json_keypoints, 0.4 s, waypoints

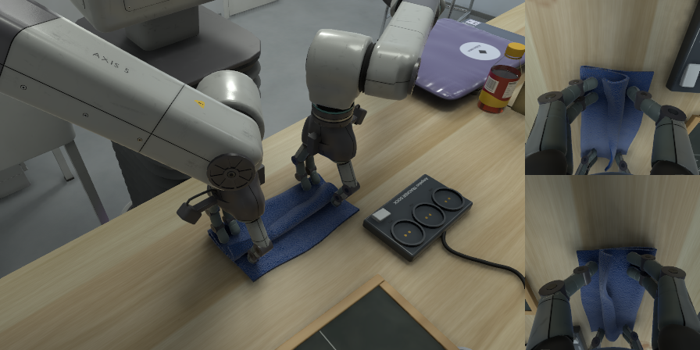R 496 -175 26, 1 0 -100, -100 -3 -1, 41, tips 0 -29 145, 12 28 147, -12 28 147. L 498 1 27, 1 0 -100, 100 2 1, 41, tips 0 30 145, 12 -28 146, -12 -28 146. Camera 808 -378 517, -57 45 -69, 63 77 -2
{"right": {"points": [495.0, -175.4, 146.2, 526.1, -174.6, 26.4, 465.5, -176.1, 26.0], "thumb": [0.0, -29.5, 145.4], "index": [11.5, 28.0, 146.8], "middle": [-11.5, 28.4, 146.7]}, "left": {"points": [496.7, 0.5, 147.2, 528.3, 1.5, 27.5, 467.5, 0.1, 27.0], "thumb": [0.0, 29.6, 145.4], "index": [11.5, -28.3, 146.2], "middle": [-11.5, -28.2, 146.1]}}

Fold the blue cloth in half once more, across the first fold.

{"right": {"points": [512.1, -175.0, 154.7, 567.2, -173.2, 44.0, 508.2, -174.5, 31.1], "thumb": [0.0, -29.2, 145.4], "index": [11.5, 27.7, 146.8], "middle": [-11.5, 28.9, 146.4]}, "left": {"points": [514.1, 3.8, 155.5, 568.9, 0.5, 44.5, 509.2, 4.3, 31.8], "thumb": [0.0, 29.4, 145.4], "index": [11.5, -29.1, 146.0], "middle": [-11.5, -28.9, 145.9]}}
